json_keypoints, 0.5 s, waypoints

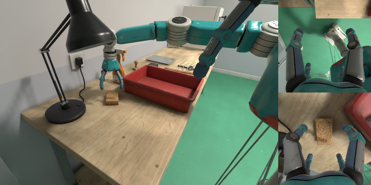R 576 -532 101, 0 -1 -100, -64 77 0, 111, tips 0 -63 123, 62 0 123, 0 62 123, -63 0 123. L 418 -29 362, 0 0 -100, 0 -100 0, 126, tips 0 73 123, 73 0 123, 0 -73 123, -73 0 123. Camera 610 114 422, -23 -83 -50, -97 24 5
{"right": {"points": [576.2, -531.7, 221.5, 617.9, -582.7, 101.6, 533.7, -482.0, 101.3], "thumb": [0.0, -62.6, 123.4], "index": [62.2, 0.0, 123.5], "middle": [0.0, 62.0, 123.4], "ring": [-62.6, 0.0, 123.4]}, "left": {"points": [418.6, -28.5, 481.5, 418.3, -101.6, 361.5, 418.3, 44.5, 361.5], "thumb": [0.0, 72.7, 123.1], "index": [72.8, 0.0, 123.1], "middle": [0.0, -72.8, 123.1], "ring": [-72.8, 0.0, 123.1]}}

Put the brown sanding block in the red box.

{"right": {"points": [576.8, -532.1, 142.0, 618.6, -583.2, 22.2, 534.2, -482.4, 21.9], "index": [62.0, 0.0, 123.4], "middle": [0.0, 62.2, 123.2], "ring": [-62.3, 0.0, 123.3]}, "left": {"points": [418.1, -28.5, 481.7, 418.0, -101.6, 361.7, 418.0, 44.5, 361.7]}}
